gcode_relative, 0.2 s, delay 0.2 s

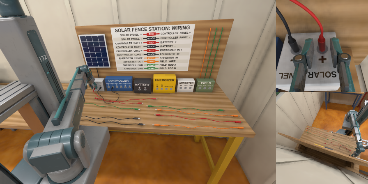R -159 734 61, 0 38 -93, -100 0 0, 28. Base. Camera 401 -263 673, -13 83 -54, 99 12 -5

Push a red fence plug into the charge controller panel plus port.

G91 G1 X31.8 Y-16.0 Z10.7 A-0.2 B-0.1 C-7.8 S27.6
